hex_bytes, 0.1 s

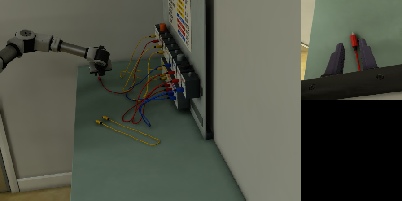R -321 817 2075, -21 64 74, 96 0 27, 28. Base. Camera 871, -3 43 90, 100 6 0

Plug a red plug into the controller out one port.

811801869800800800BFA800800800
